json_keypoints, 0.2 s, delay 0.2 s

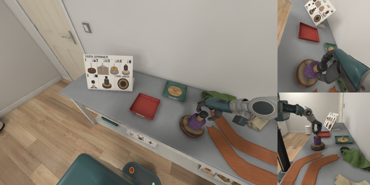R 499 -184 176, -1 -1 -100, 56 83 -1, 44, tips 15 17 124, 23 76 125, 6 76 125, -10 40 66, -21 39 59. Base. Camera 124 29 629, 60 29 -75, 43 -90 0
{"arm": {"points": [499.4, -182.9, 296.3, 480.8, -210.2, 176.6, 516.5, -157.3, 176.0], "thumb": [14.9, 17.4, 124.2], "index": [23.5, 76.0, 124.9], "middle": [6.0, 76.4, 125.2], "ring": [-9.8, 40.1, 66.2], "little": [-21.3, 38.8, 58.6]}, "base": [0.0, 0.0, 0.000]}

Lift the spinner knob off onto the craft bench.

{"arm": {"points": [498.8, -182.9, 296.6, 468.9, -195.4, 176.8, 527.3, -170.7, 176.5], "thumb": [14.5, 17.9, 124.2], "index": [23.5, 75.6, 124.9], "middle": [6.0, 76.1, 125.2], "ring": [-9.9, 40.2, 65.5], "little": [-21.2, 38.6, 59.3]}}
